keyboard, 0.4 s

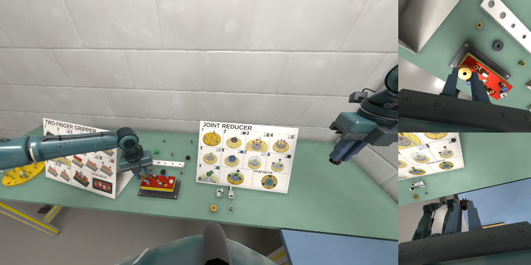R 380 270 243, 1 100 0, 100 -1 -9, 13. L -242 498 336, 0 100 -1, 95 1 30, 26. Base. Head 5 38. Camera 597, 0 62 79, 100 0 0

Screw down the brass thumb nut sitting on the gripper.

R> x13 L> e51 x26
